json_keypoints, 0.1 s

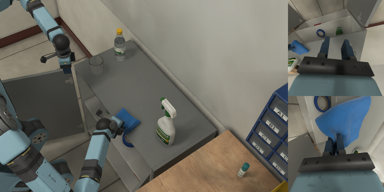R 526 -273 819, 57 16 -81, 78 22 59, 9. L 446 89 977, 0 -1 -100, 42 91 -1, 36. Camera 109 -990 2178, 37 48 -80, 82 -57 4
{"right": {"points": [458.5, -292.5, 916.4, 515.1, -276.3, 810.8, 537.7, -269.8, 827.9]}, "left": {"points": [445.7, 89.5, 1097.3, 457.6, 113.9, 977.2, 434.0, 63.4, 977.5]}}

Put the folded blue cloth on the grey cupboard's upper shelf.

{"right": {"points": [460.5, -292.6, 920.5, 519.1, -275.9, 816.4, 538.2, -270.4, 830.9]}, "left": {"points": [446.1, 89.3, 1096.8, 458.0, 113.7, 976.7, 434.4, 63.2, 977.0]}}
